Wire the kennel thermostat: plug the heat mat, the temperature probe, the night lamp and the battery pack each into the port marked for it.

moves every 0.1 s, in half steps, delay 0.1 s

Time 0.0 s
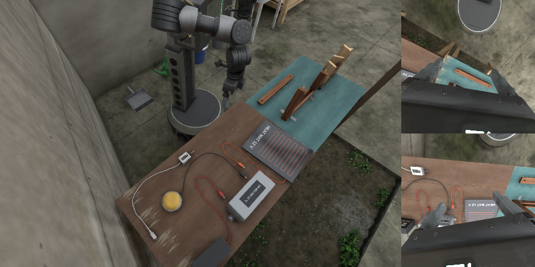C559 R533673402500600500547500588110e473588412 L552671505500600500547500588110e579573558

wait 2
R501502498499498497500
R503506495501496494500
R504510491501492487500
R508514488501488483500
R511518485499486478500e456528486
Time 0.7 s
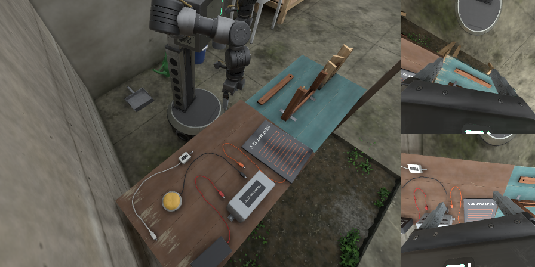C559 R534674401505600501544497590110e469591410 L552671505500600500547500588110e579573558

R514522484498484472500e448534484
R520524485498482466500e438544482
R526524486498480462500e431558478
R533524487496478456500e429572478
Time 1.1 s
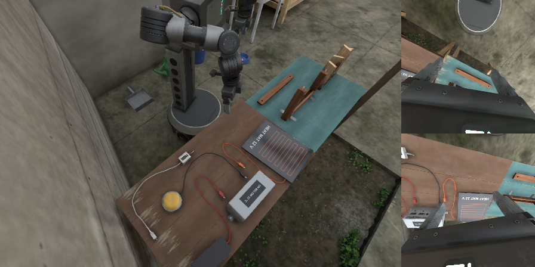C559 R537678398524597502532491594110e459599406 L552671505500600500547500588110e580573558

R540522490493478450500e426586479
R550516497491480445500e425598480
R556510502489484439500e430608485
R564500506488486437500e435622487
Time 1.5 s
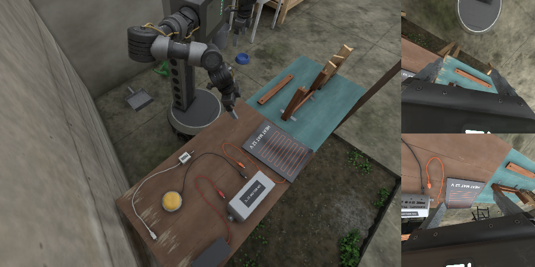C559 R545682396553585503515487598110e446616402 L552671505500600500547500588110e580573558

R569490508485490433500e444632492
R573478510481496432500e458644496
R575466511482504430500e469652501
R572456512482510430500e490664507
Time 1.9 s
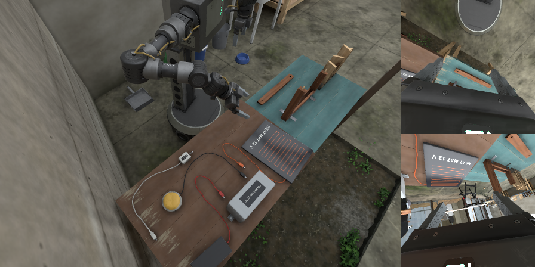C559 R558680398584555500505493600110e437641401 L552671505500600500547500588110e579573558

R570446511484518431500e506668511
R564442510487524434500e529668518
R555440510493532439500e544658523
R545448508500536449500e563652530
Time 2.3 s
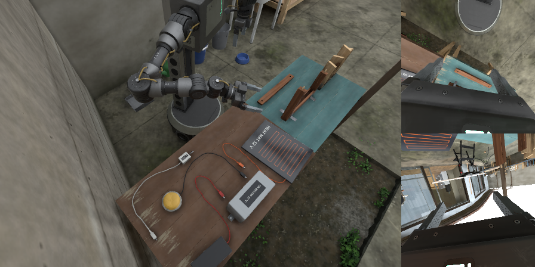C559 R571670400598514486515498599110e441671404 L552671505500600500547500588110e579573558

R539460507506542459500e584642533
R539484507513546473500e605630536
R539518512517546492500e619608534
R540554519520538514500e621580530
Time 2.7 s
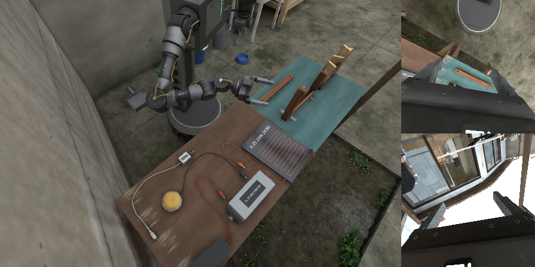C559 R578664401591493459540487591110e459694410 L552671505500600500547500588110e579573558

R537582529523530531500e613554522
R532594539522520541500e604532518
R527600555522510548500e597518515
R524600567518500551500e590506511
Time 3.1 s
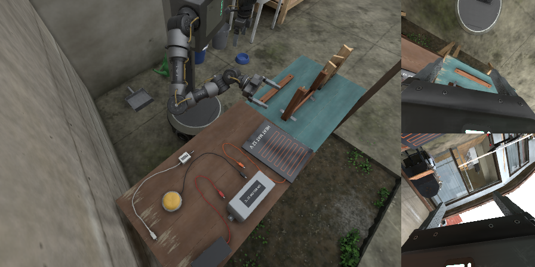C559 R585679407581517444558485580110e479702414 L552671505500600500547500588110e579573558

R518594575516494550500e582500510
R512586578515488547500e575496509
R506576580515484544500e568494510
R503564579513482539500e562490509
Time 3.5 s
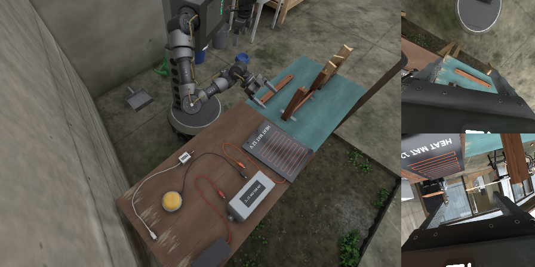C559 R588697421574547451557495582110e493702416 L552671505500600500547500588110e579573558

R500554571511482534500e552490507
R496544560511484529500e544492505
R495534548509486524500e535492505
R496524538506490516500e524494505
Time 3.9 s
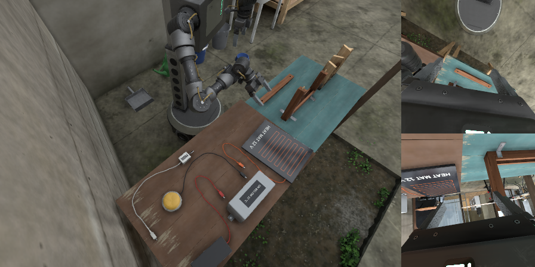C559 R588707434567565463548501588110e501700417 L552671505500600500547500588110e579573558

R497514525504494511500e516496503
R499508513502496505500e508498502
Re504498500
hold
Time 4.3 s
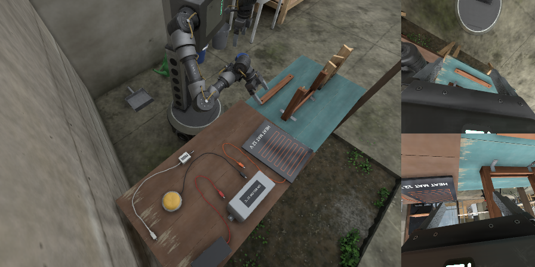C559 R587710438564570467544502590110e503699417 L552671505500600500547500588110e579573558

R500498500
hold
B500500499
B500500495
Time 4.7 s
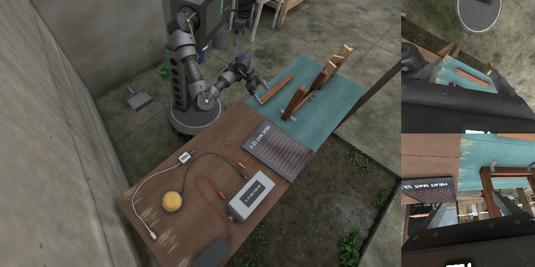C559 R587710438564570468544502590110e503699417 L552671505500600500547500588110e579573558

B500500488
B500500479
R496500498 B500500470
B500500462
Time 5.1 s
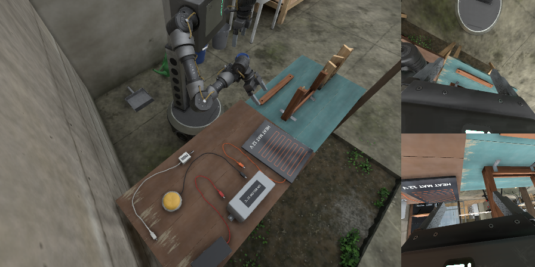C559 R582710434562570465547502588110e496699417 L550671503500600500550500586110e580573553

B500500455
L498500499 B500500449
R500500500 B500500441
R498500499 B500500436
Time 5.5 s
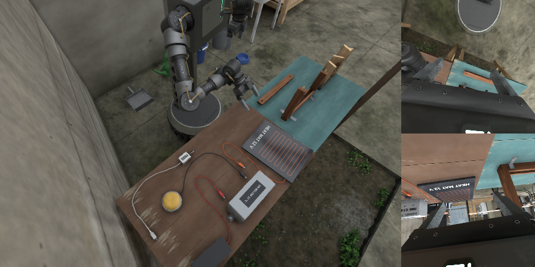C559 R565710423557570457558502581110e476699417 L543671495500600500561500579110e578573540

R498500499500502500500 B500500429
B500500426
B500500421
B500500418
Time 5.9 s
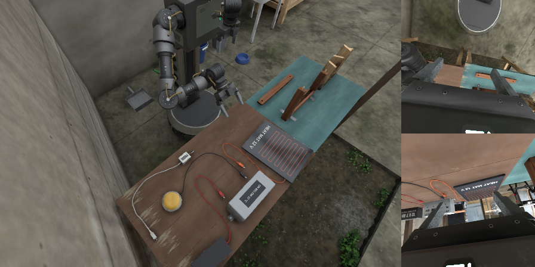C559 R537710410547570446574502567110e448699423 L530671486500600500576500565110e573573522

B500500414
R497500501 B500500414
B500500412
B500500410
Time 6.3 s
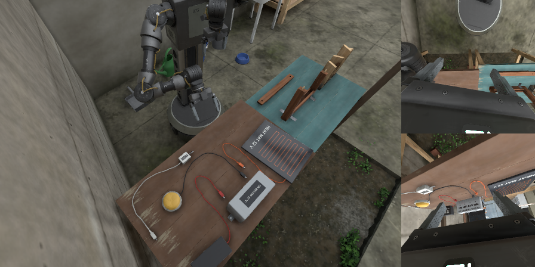C559 R501710403532570436588502547110e417699437 L512671478500600500590500545110e563573502

R500498500 B500500411
B500500412
B500500415
B500500417
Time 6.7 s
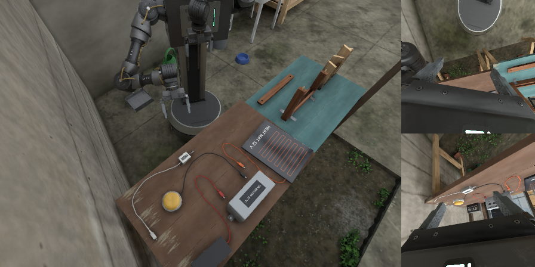C559 R462710405516570430597502524110e390699459 L492671475500600500598500521110e548573485

B500500421
B500500425
B500500429
R502500501 B500500436
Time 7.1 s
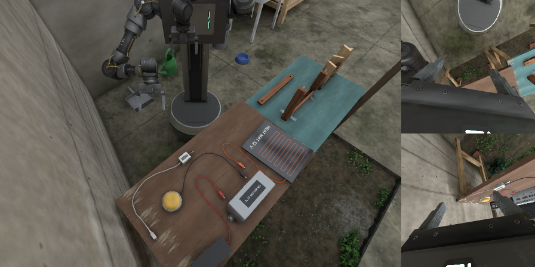C559 R430710415500570428600502502110e372699482 L475671476500600500600500499110e532573475

B500500441
B500500448
R503498499 B500500454
B500500462
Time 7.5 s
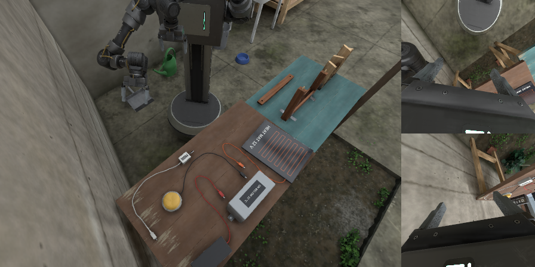C559 R409710426488570429599502485110e362699501 L462671480500600500598500482110e519573469

B500500470
R503500499 B500500479
B500500487
R504500497500498500500 L503500499 B501500495
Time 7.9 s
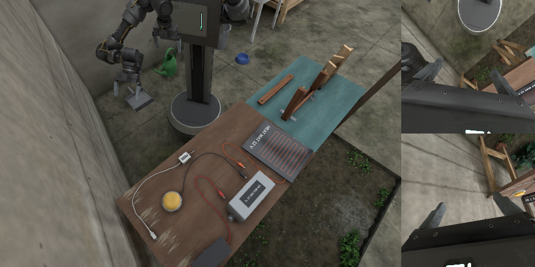C559 R399710433483570431597502478110e359699509 L456671482500600500597500475110e513573467

B508500499
B521500501
L500500496 B536500500
B549500500
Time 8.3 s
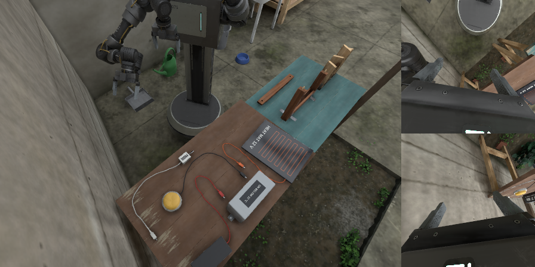C559 R398709429483569430597502478110e358700502 L455670478500600499597500474110e511573460

B558500500
B564500501
B564500500
B561500500
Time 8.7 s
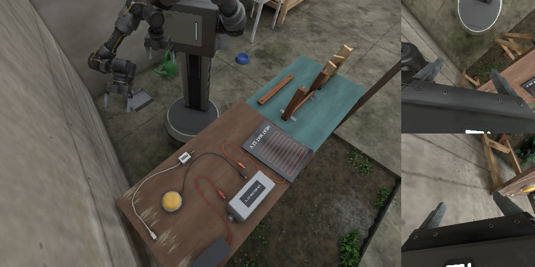C559 R391710404483570431598502478110e351700478 L449671454500600500597500474110e505573436

B555500500
B545500500
B533500500
B517500500
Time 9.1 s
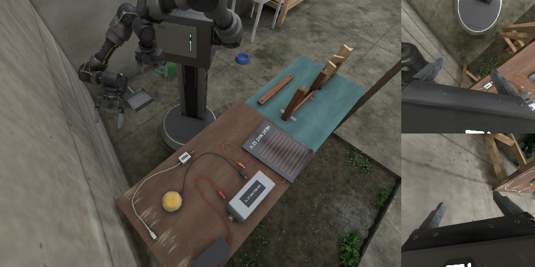C559 R385710384483570431597502478110e346700460 L443671433500600500597500474110e500573417

B505500503
B500500510
B499500521
B500500532
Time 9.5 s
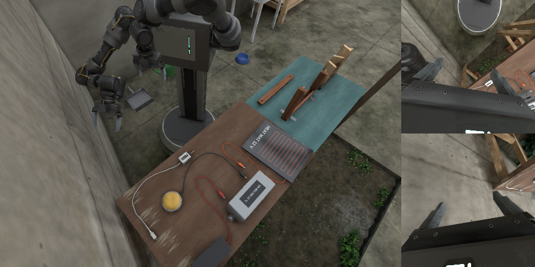C559 R387709381484570430598502480110e347700455 L444670431500600500597500476110e502573417

B500500542
R504500497 L504502497 B500500551
R504498500 B500500559
B500500567
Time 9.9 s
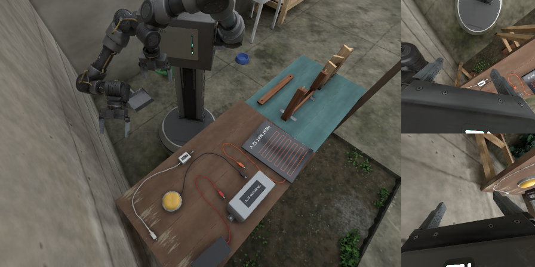C559 R403710370493570429600502492110e355700438 L453671427500600500599500488110e514573421

B500500574
L502500496 B500500578
R503500499 B500500582
L502498501 B500500584
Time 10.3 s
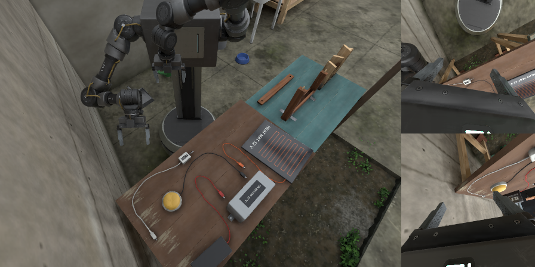C559 R433710357508570429599502513110e372700413 L470671424500600500600500509110e531573431

B500500585
B500500585
B500500583
B500500580
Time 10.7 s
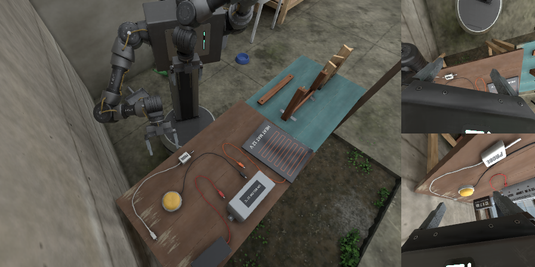C559 R469710351525570433593502536110e397700390 L489671425500600500594500533110e546573446

B500500574
B500500569
R497500501 B500500561
B500500553
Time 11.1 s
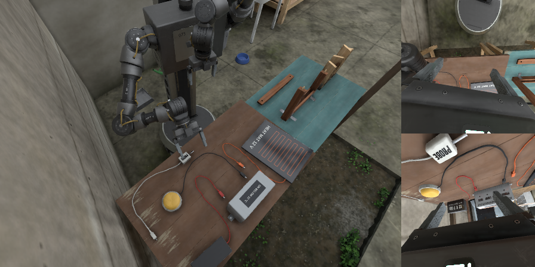C559 R501710353538570439584502555110e421700377 L505671429500600500586500552110e556573461

B500500544
R498498499 L498500499 B500500534
B500500524
B500500513
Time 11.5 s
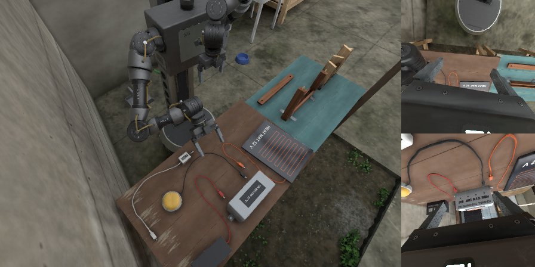C559 R518710357545570444576502564110e434700372 L513671433500600500579500562110e560573470

R496500500 L498500499
hold
hold
hold
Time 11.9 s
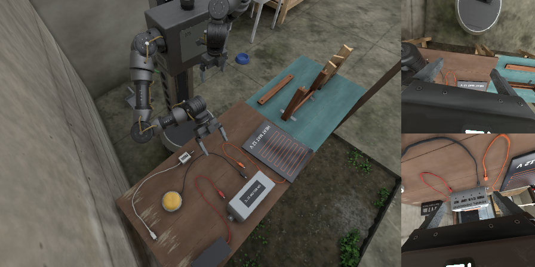C559 R520710358546570445575502566110e435700372 L514671433500600500578500563110e560573471

hold
hold
Re499522517
Re497544534
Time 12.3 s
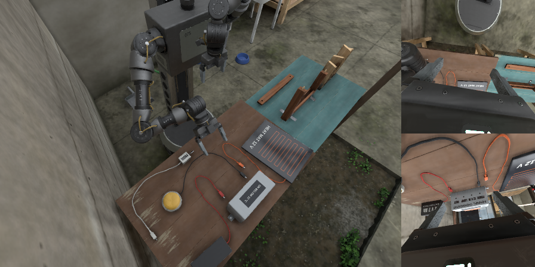C559 R520710358546570445575502566110e434700372 L514671433500600500578500563110e560573471

Re499560550
Re502558552
Re507558556
Re510556558
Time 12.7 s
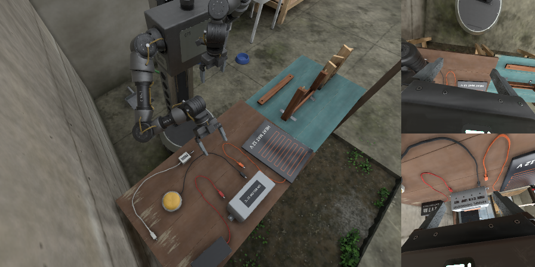C559 R520710358546570445575502566110e435711382 L514671433500600500578500563110e560573471

Re516554560
Re519550562
Re525546565
R505502498500500500460e532540559
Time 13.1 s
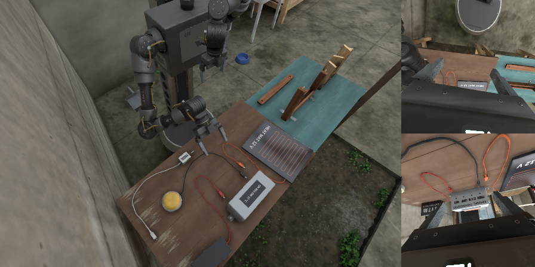C559 R519710358546570445575502566110e438721394 L514671433500600500578500563110e560573471

R515508492503500504460e540528546
R529518480506500505460e552512526
R548528469511500510460
R563538461515498511460
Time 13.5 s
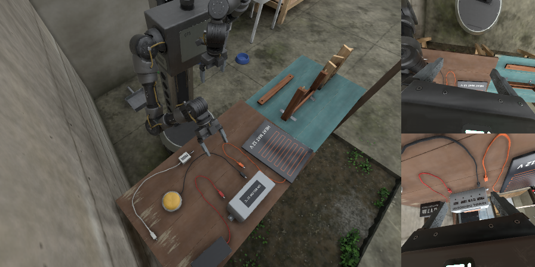C559 R523712356544573447575502566086e448725401 L514671433500600500578500563110e560573471

R575542453516498512460
R578544452518498513462
R579542449517500515500
R577542450517498515500
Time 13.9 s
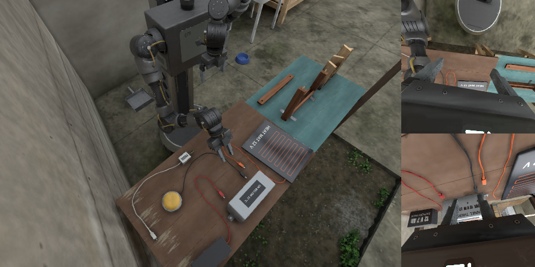C559 R537720347538582457574501567028e467721403 L514671433500600500578500563110e560573471

R573540453516498514500
R563534461515498511500
R547522471509500509500
R529514480506500505500
